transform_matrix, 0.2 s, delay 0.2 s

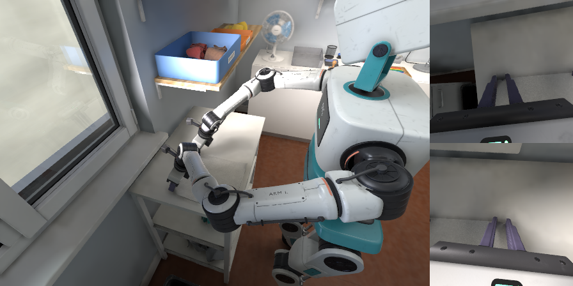R 624 -101 799, 40 -4 -92, -12 -99 -1, 24. L 633 110 799, 39 0 -92, 1 -100 1, 23. Base. Camera 254 578 1545, 27 -70 -66, -94 -34 -2
right matrix: 0.909 -0.121 0.399 0.624 -0.113 -0.993 -0.044 -0.101 0.401 -0.005 -0.916 0.799; gripper: 0.024
left matrix: 0.923 0.006 0.386 0.633 0.008 -1.000 -0.003 0.110 0.385 0.006 -0.923 0.799; gripper: 0.023
base: 0.000 0.000 0.000

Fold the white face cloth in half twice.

right matrix: 0.912 -0.126 0.391 0.624 -0.116 -0.992 -0.048 -0.095 0.394 -0.001 -0.919 0.793; gripper: 0.011
left matrix: 0.925 0.014 0.379 0.632 0.012 -1.000 0.006 0.106 0.379 -0.001 -0.925 0.792; gripper: 0.012
